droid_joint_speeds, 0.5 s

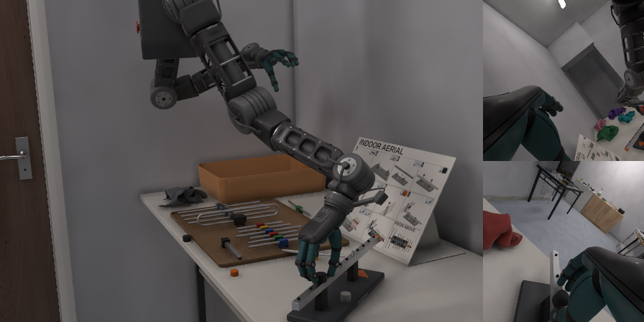R joints 24 8 68 58 -59 -81 103, 256 -670 97, -1 -2 -100, -91 -41 2, 35, tips 15 22 124, 24 72 125, 6 72 125, -10 40 66. L joints -19 26 7 135 96 -63 -58, 359 121 459, 25 -66 -71, -24 67 -70, 96, tips 15 12 123, 21 -106 124, 4 -106 125, -13 -107 122. Torso joints 617. Base. Camera -70 -1809 579, 14 97 -20, 99 -15 -4

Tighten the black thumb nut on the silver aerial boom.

[-0.46, -0.31, -0.21, 0.68, 0.46, 0.60, -1.19, 0.64, 0.000, 0.000, 0.000, 0.000, 0.000, 0.000, 0.000, 0.000, 0.000, 0.000, 0.000, 0.000, 0.00, 0.00, 0.00, 0.00, 0.00, 0.00, 0.00, 0.00, 0.000, 0.000, 0.000, 0.000, 0.000, 0.000, 0.000, 0.000, 0.000, 0.000, 0.000, 0.000, 0.000, 0.000, 0.000, 0.000]
